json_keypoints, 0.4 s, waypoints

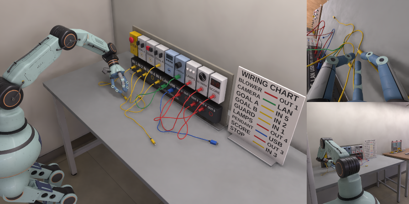R 550 -3 50, -10 -78 -61, 7 61 -79, 16, tips 0 -16 147, 14 8 147, -14 8 147. Base. Camera -138 -1333 1044, 45 67 -59, 83 -56 -1
{"arm": {"points": [562.5, 90.8, 123.0, 549.2, -14.3, 63.8, 551.7, 7.6, 35.3], "thumb": [0.0, -16.1, 146.6], "index": [14.0, 8.1, 146.9], "middle": [-13.5, 8.1, 147.1]}, "base": [0.0, 0.0, 0.000]}

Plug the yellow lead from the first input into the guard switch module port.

{"arm": {"points": [562.1, 92.3, 111.0, 549.2, -12.7, 51.5, 551.7, 9.4, 23.0], "thumb": [0.0, -15.7, 146.6], "index": [13.7, 7.7, 146.9], "middle": [-13.6, 8.2, 147.1]}, "base": [0.2, 0.0, 0.000]}
